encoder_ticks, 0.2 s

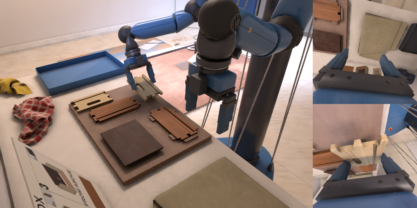R joints 20 6 77 32 -94 -110, 441 -223 77, 0 56 -83, -100 1 0, 89. L joints 7 26 88 0 -115 -7, 575 277 267, 0 0 -100, 0 100 0, 94. Torso joints 815. Base. Camera 932 595 617, -47 -68 -56, -82 57 -1
2276,2113,2920,2409,975,793,89,2129,2349,3053,2048,742,1967,94,815,0,0,2048

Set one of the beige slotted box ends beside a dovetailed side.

2221,2088,2999,2353,978,862,79,2129,2349,3053,2048,742,1967,94,815,0,0,2048
